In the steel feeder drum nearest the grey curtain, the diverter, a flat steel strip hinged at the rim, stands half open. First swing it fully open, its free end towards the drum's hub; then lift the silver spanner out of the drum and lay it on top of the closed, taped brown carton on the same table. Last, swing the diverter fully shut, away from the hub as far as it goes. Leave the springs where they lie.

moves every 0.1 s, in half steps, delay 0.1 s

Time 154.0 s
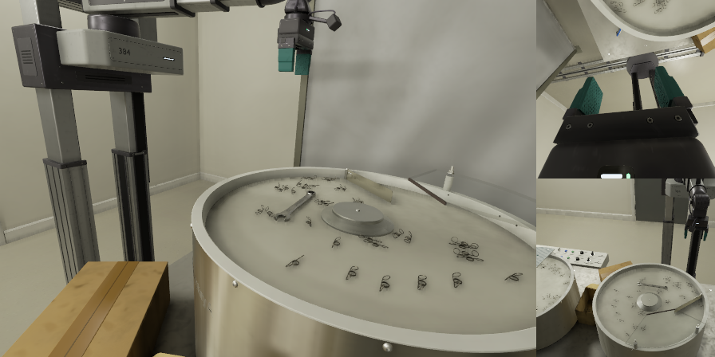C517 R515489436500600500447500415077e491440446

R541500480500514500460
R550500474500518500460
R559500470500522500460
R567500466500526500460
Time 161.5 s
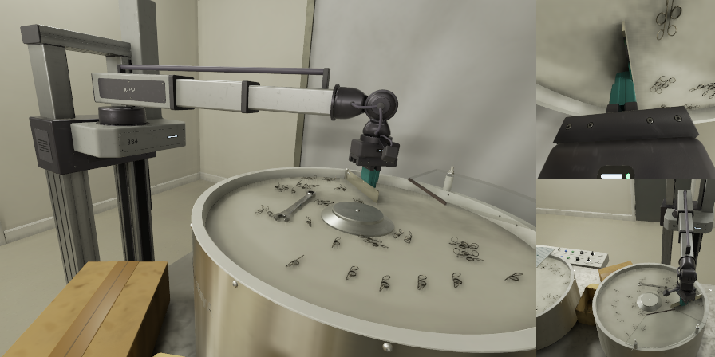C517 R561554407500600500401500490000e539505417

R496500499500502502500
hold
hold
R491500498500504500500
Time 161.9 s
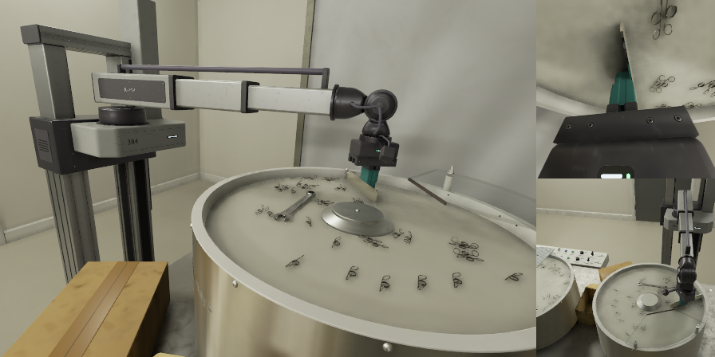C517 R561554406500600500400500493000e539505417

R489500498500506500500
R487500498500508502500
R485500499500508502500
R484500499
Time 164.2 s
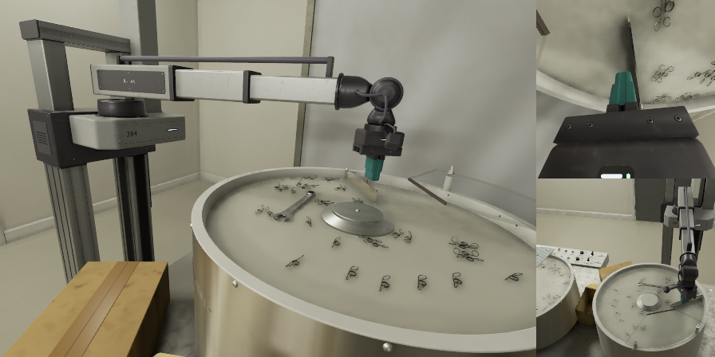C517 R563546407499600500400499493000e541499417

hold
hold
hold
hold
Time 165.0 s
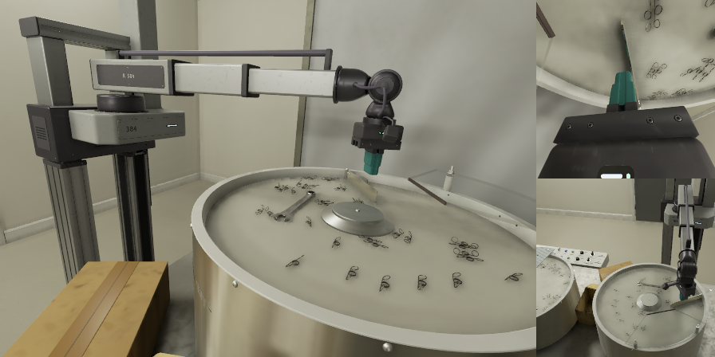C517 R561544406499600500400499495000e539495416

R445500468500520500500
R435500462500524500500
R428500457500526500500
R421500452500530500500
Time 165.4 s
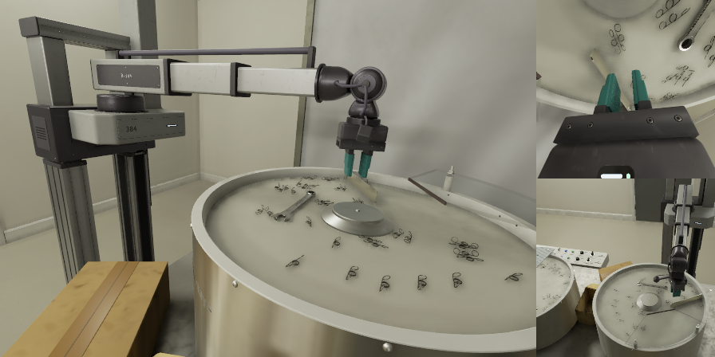C517 R548544398500600500401500512026e528495411

R419500453500530500500
R419500453500530500500
R426500456500528500500
R433500460500526500500
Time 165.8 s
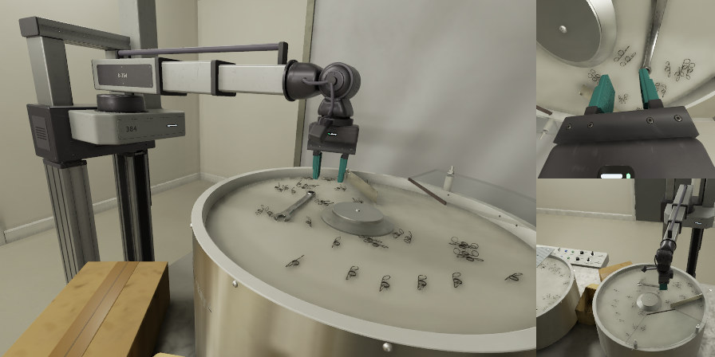C517 R530544388500600500406500534040e512495403

R440500467500522502500
R452500473500518502500
R467500478498512500500
R481500487498506500500
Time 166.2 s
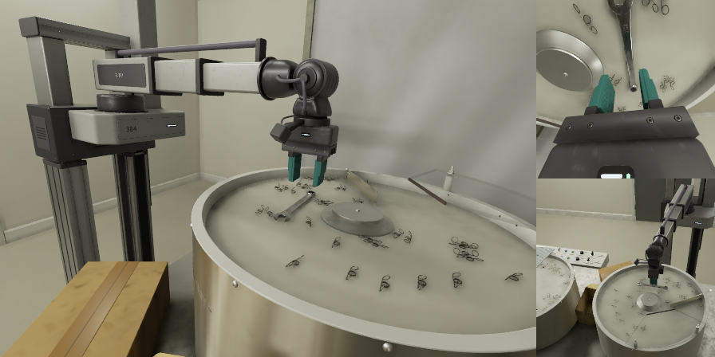C517 R518544381500600501412500548040e500495397

R491500494
hold
hold
hold
R500506500
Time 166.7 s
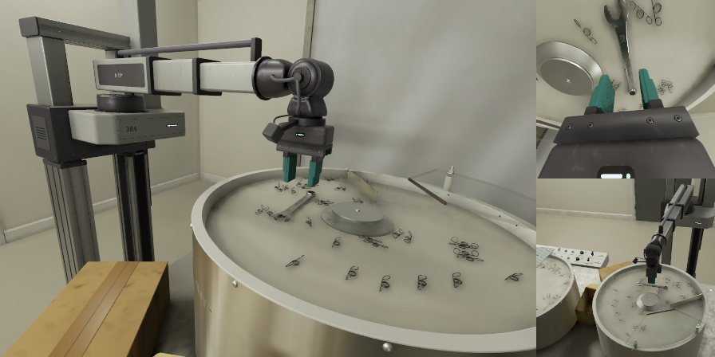C517 R516544380500600500413500550040e498495395

R500518500e500518500
R500534500e500532500
R500546500e500542500
R500550500e500544500
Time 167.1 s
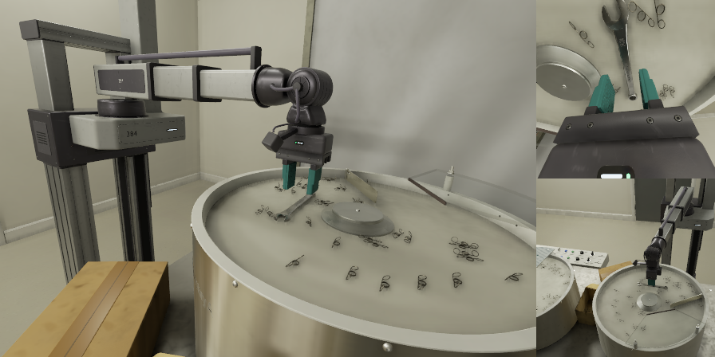C517 R516549380500600500413500550040e498499395

R500546500e500544500
R500532500e500532500
hold
hold
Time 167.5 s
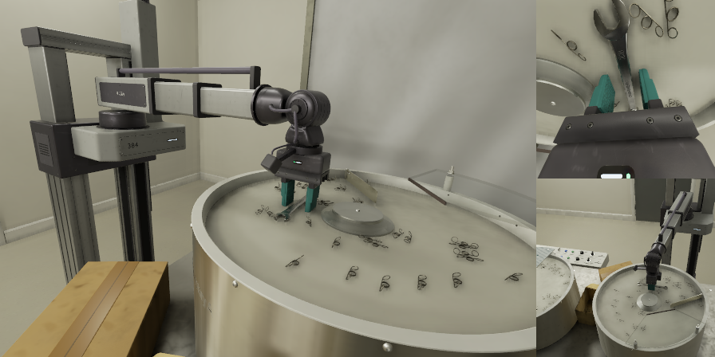C517 R516557380500600500413500550039e498508395

hold
hold
R500500500500500500460
hold
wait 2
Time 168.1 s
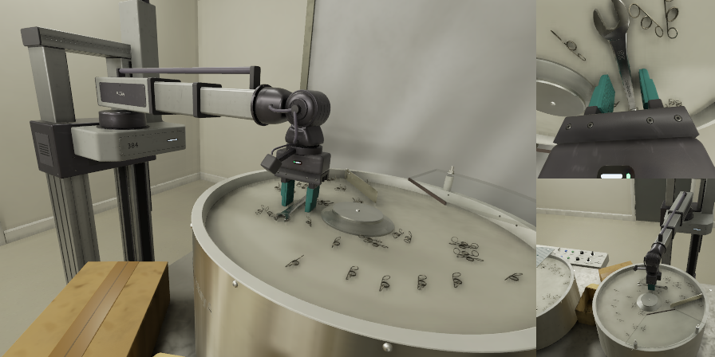C517 R516557380500600500413500550040e498508395

hold
hold
hold
hold
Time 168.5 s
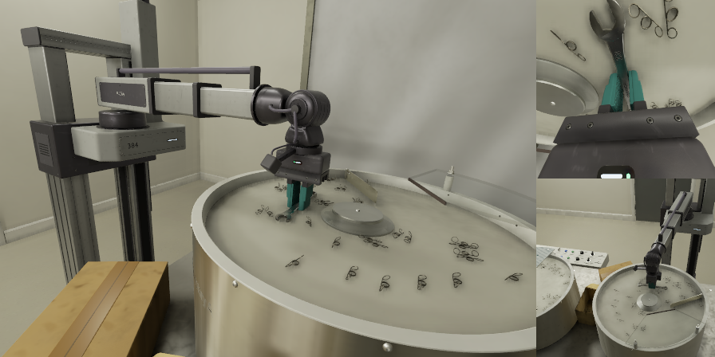C517 R516557380500600500413500550014e498508395

hold
R500500500500500500514
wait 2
R500492500500500500497e500492500
R500478500e500478500
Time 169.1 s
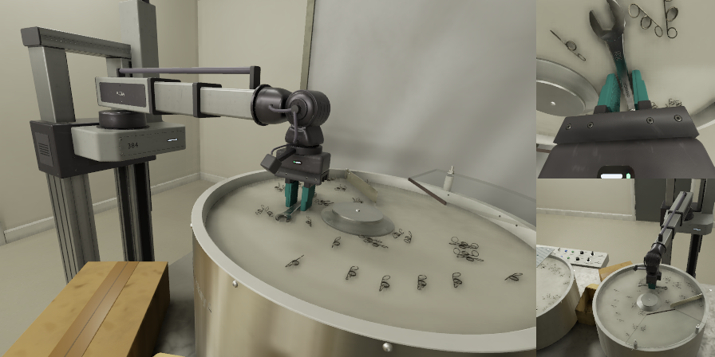C517 R516557380500600500413500550026e498508395

R500460500e500464500
R500450500e500456500
R500444500e500456500
R500446500e500456500
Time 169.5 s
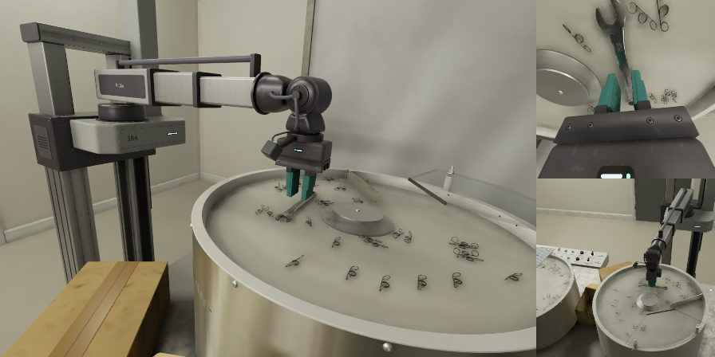C517 R516551380500600500413500550021e498501395

R500452500e500456500
R500466500e500466500
hold
hold
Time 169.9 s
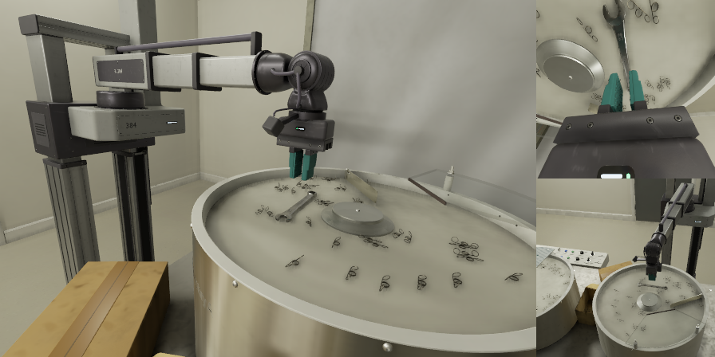C517 R516540380500600500413500550014e498491395

hold
R500500500
hold
R500498500500500500514
hold
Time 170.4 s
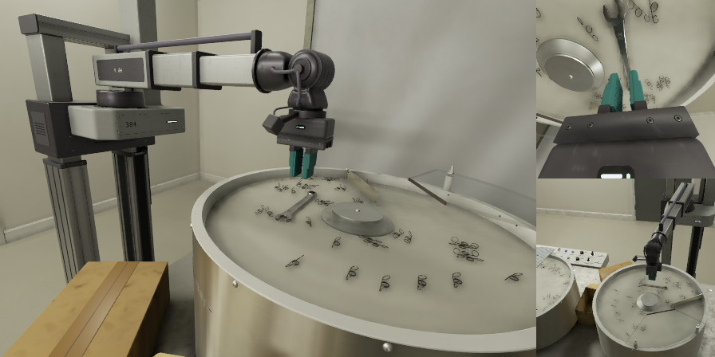C517 R516540380500600500413500550014e498491395

R500500500
hold
hold
hold
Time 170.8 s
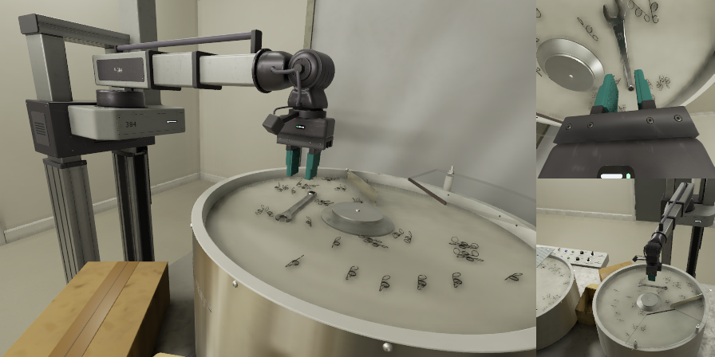C517 R516540380500600500413500550028e498491395

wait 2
R500502500
R500514500e500514500
R500532500e500530500
R500546500e500542500
R500552500e500544500
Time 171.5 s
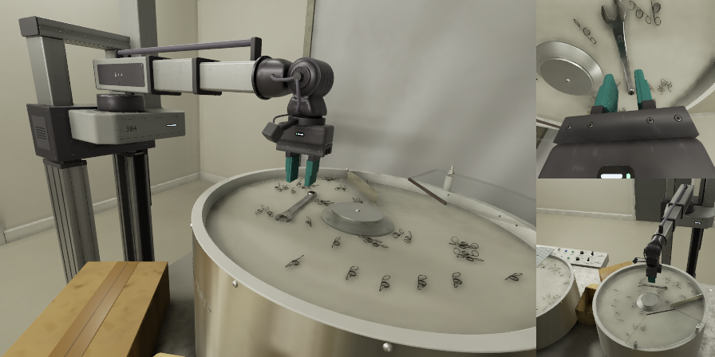C517 R516545380500600500413500550028e498495395

R500554500e500544500
R500550500e500544500
R500538500e500538500
R500520500
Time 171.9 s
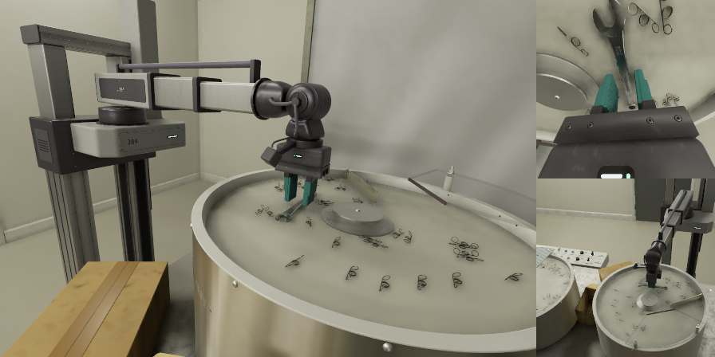C517 R516555380500600500413500550028e498505395

hold
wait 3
R500500500500500500472
hold
hold
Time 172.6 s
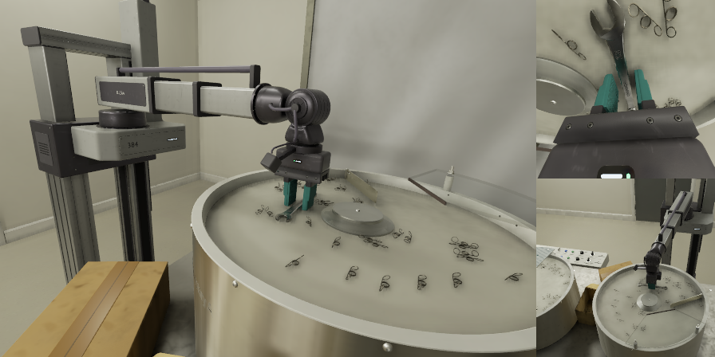C517 R516556380500600500413500550028e498507395

hold
hold
hold
hold
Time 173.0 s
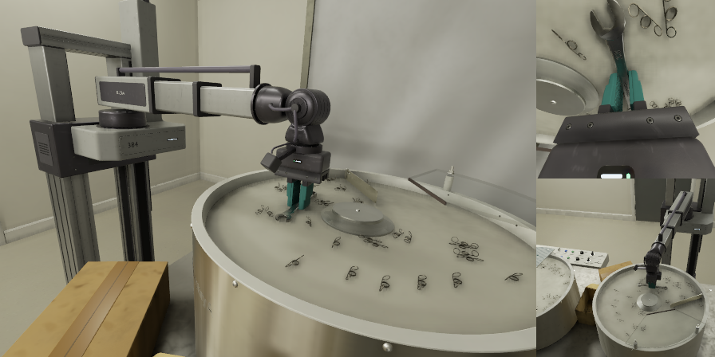C517 R516556380500600500413500550014e498507395

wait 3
R500494500
R500482500e500482500
R500466500e500468500
R500452500e500458500
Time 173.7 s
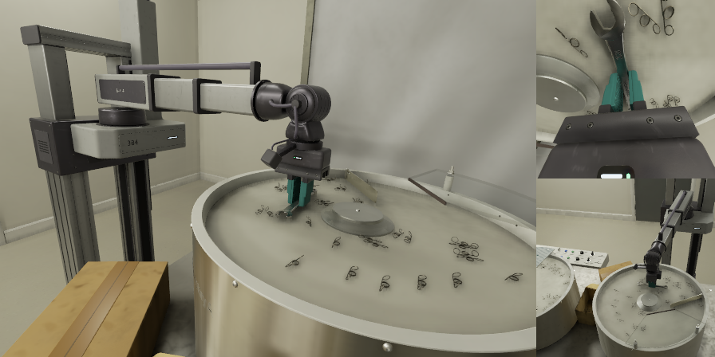C517 R516553380500600500413500550013e498506395

R500446500e500456500
R500444500e500456500
R500450500e500456500
R500462500e500462500
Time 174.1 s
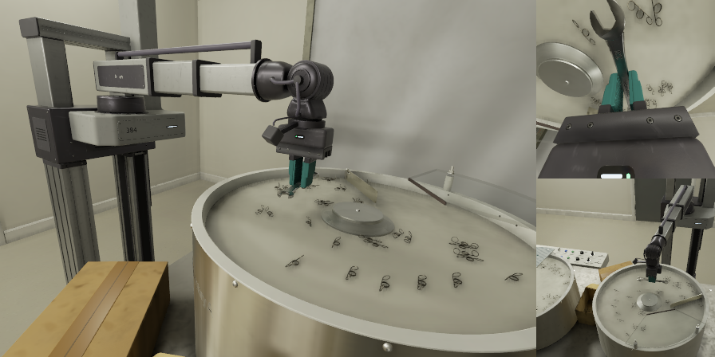C517 R516543380500600500413500550013e498496395

R500480500
hold
hold
hold
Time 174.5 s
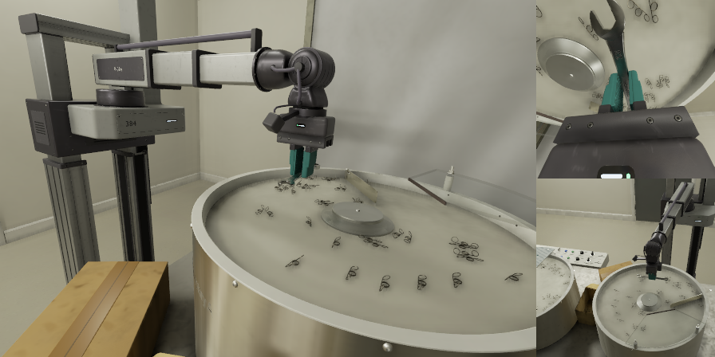C517 R516540380500600500413500550013e498491395

hold
R496500499500498500500
R491500496
R482500493500496500500
R473500489500494500500
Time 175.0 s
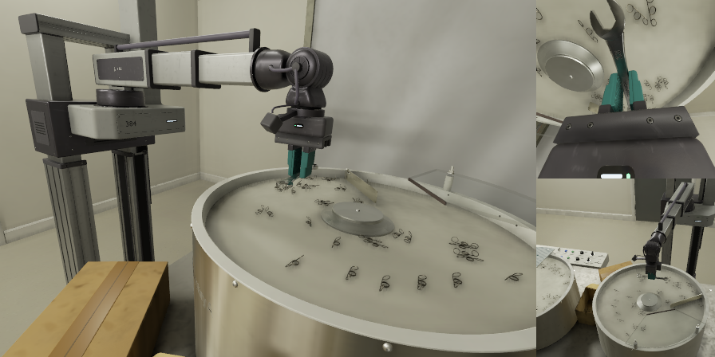C517 R515540380500600500413500549013e497491395

R462500485500494500500
R456500482500492500500
R447500480500490500500
R440500475500488502500
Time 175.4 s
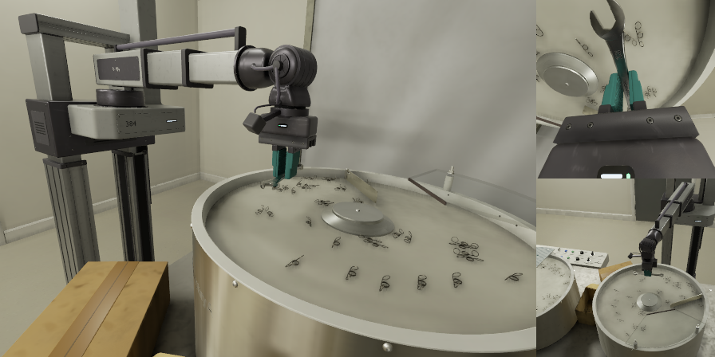C517 R506540376500600500410500544013e490491393

R433500472500486502500
R427500470500484500500
R420500469498484500500
R418500467498484500500
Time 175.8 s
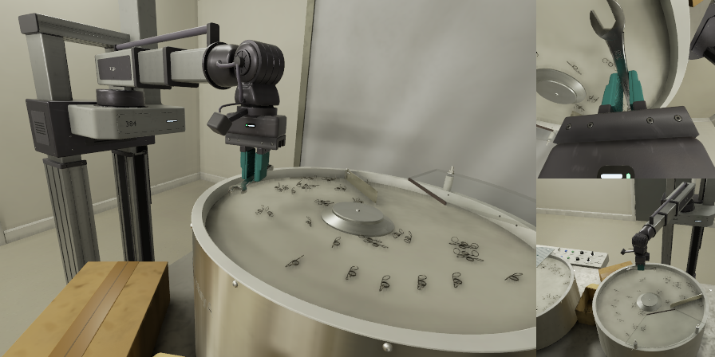C517 R491540370500600501406500533013e477491388

R418500467500484500500
R416500468500484502500
R414500466500484502500
R416500466500482500500
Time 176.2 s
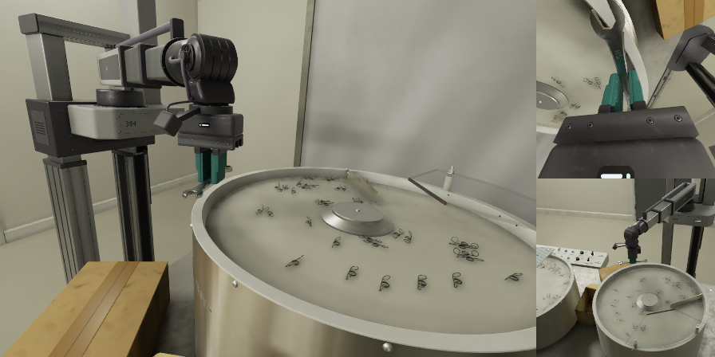C517 R473540363500600500402500521013e460491383

R416500466500482500500
R416500466498484502500
R420500469498486502500
R425500470500486500500
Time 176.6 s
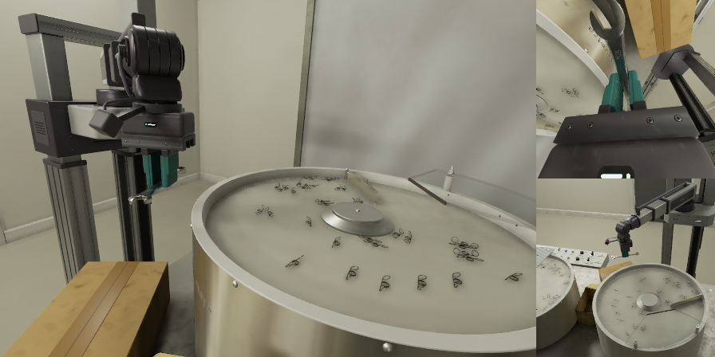C517 R454540355500600500400500508013e444491378

R433500472500486500500
R438500474500488502500
R445500478498488502500
R452500483498490500500
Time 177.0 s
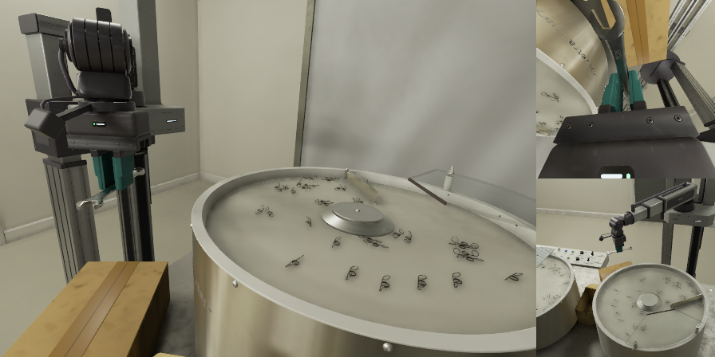C517 R440540349500600501400500498013e431491373

R460500485500492500500
R471500487500494500500
R480500492
R489500494500498500500
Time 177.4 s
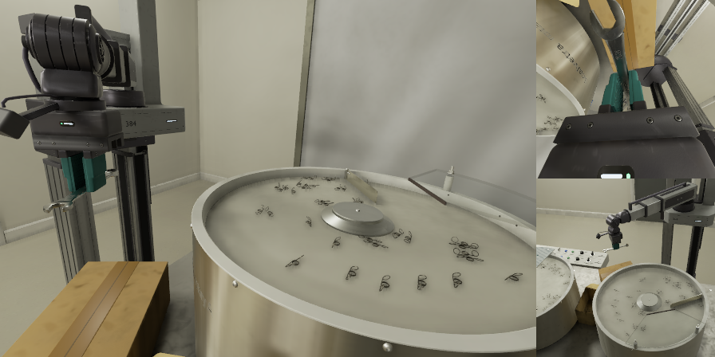C517 R432540346500600500400500492013e424491370

R495500497
hold
hold
R500504500
R500512500e500512500
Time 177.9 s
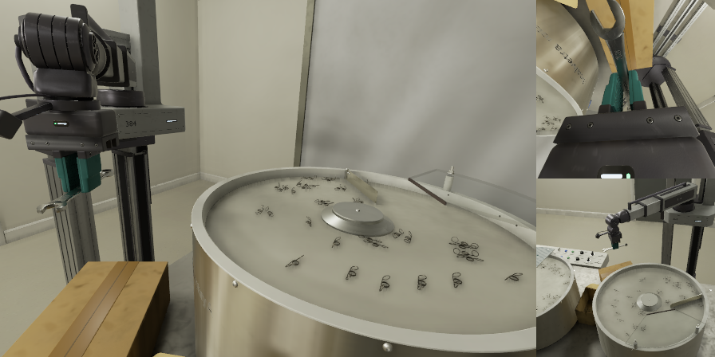C517 R431540345500600500400500492013e423491369

R500522500e500524500
R500534500e500534500
R500546500e500542500
R500556500e500544500
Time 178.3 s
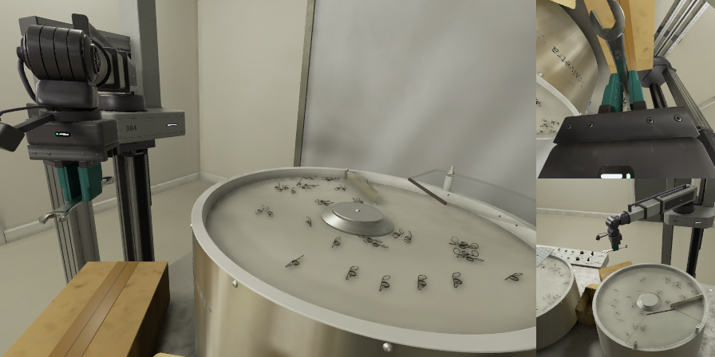C517 R431544345500600500400500492013e423495369

R500558500e500544500
R500558500e500544500
R500556500e500544500
R500558500e500544500
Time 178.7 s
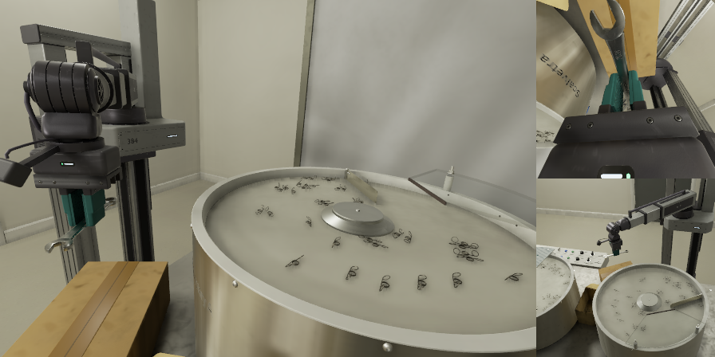C517 R431554345500600500400500492013e423506369

R500556500e500544500
R500554500e500544500
R500556500e500544500
R500556500e500542500
